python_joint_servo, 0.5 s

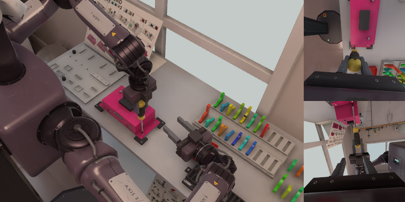R joints 86 100 -116 110 -10 70 54, 374 -269 237, 14 99 -6, -99 14 4, 50. L joints 114 -7 -105 93 -70 22 97, 375 -116 197, 0 0 -100, 100 -8 0, 31. Torso joints 819. Base. Camera -76 -599 1038, 46 44 -77, 69 -73 0
right.servo_j([1.498, 1.742, -2.017, 1.924, -0.166, 1.219, 0.937])
right.gripper.move(0.050)
left.servo_j([1.990, -0.125, -1.828, 1.631, -1.228, 0.392, 1.694])
left.gripper.move(0.031)
torso.move(0.819)
base.move(0.000, 0.000, 0.000)

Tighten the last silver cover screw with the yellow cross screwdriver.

left.servo_j([1.984, -0.125, -1.826, 1.619, -1.234, 0.396, 2.187])
left.gripper.move(0.000)
